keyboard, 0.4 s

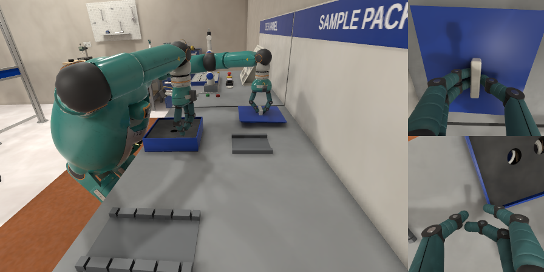R -78 291 667, 0 100 1, 38 -1 92, 10, tips 0 -22 146, 12 21 147, -12 -12 128. L 249 350 988, 0 100 0, -99 0 11, 10, tips 0 13 145, 12 -14 146, -12 -14 147. Base. Camera 1247, -2 43 90, 100 5 0

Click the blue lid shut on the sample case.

R> d27 s69 L> a59 r51 s28 i1 j1 x10 thumb 0 0 1
